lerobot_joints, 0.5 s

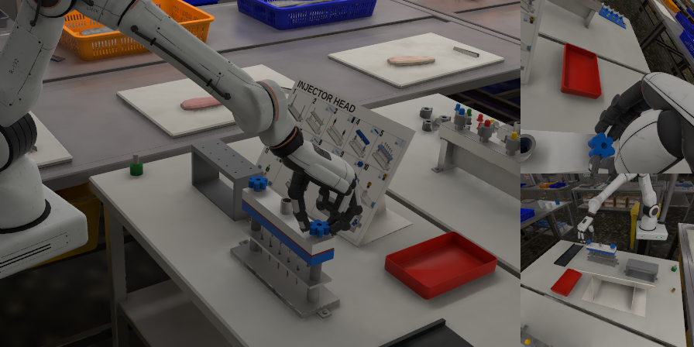R joints 58 20 101 21 30 -49, 462 -517 1047, 1 1 -100, 78 -63 0, 32, tips 22 36 177, 34 89 179, 8 91 178, -15 61 80, -32 59 72. Torso joints 580. Base. Camera -519 -1332 1811, 62 63 -46, 72 -69 4
{"j1.pos": 58.0, "j2.pos": 20.5, "j3.pos": 100.8, "j4.pos": 20.6, "j5.pos": 30.0, "j6.pos": -48.6, "grip.pos": 24, "thumb_x.pos": 21.6, "thumb_y.pos": 36.3, "thumb_z.pos": 176.6, "index_x.pos": 34.0, "index_y.pos": 89.1, "index_z.pos": 178.8, "middle_x.pos": 8.2, "middle_y.pos": 90.6, "middle_z.pos": 177.8, "ring_x.pos": -14.8, "ring_y.pos": 60.9, "ring_z.pos": 79.7, "little_x.pos": -31.7, "little_y.pos": 59.2, "little_z.pos": 72.0, "t1.pos": 580.4, "forward.pos": 0.0, "left.pos": 0.0, "turn_left.pos": 0.0}

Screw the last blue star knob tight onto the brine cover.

{"j1.pos": 53.0, "j2.pos": 18.2, "j3.pos": 104.0, "j4.pos": -15.7, "j5.pos": 24.5, "j6.pos": 7.5, "grip.pos": 13, "thumb_x.pos": 23.4, "thumb_y.pos": 50.8, "thumb_z.pos": 173.6, "index_x.pos": 31.6, "index_y.pos": 75.9, "index_z.pos": 174.8, "middle_x.pos": 8.1, "middle_y.pos": 84.1, "middle_z.pos": 175.5, "ring_x.pos": -14.2, "ring_y.pos": 60.6, "ring_z.pos": 79.2, "little_x.pos": -31.2, "little_y.pos": 59.2, "little_z.pos": 72.0, "t1.pos": 580.4, "forward.pos": 0.0, "left.pos": 0.1, "turn_left.pos": 0.0}
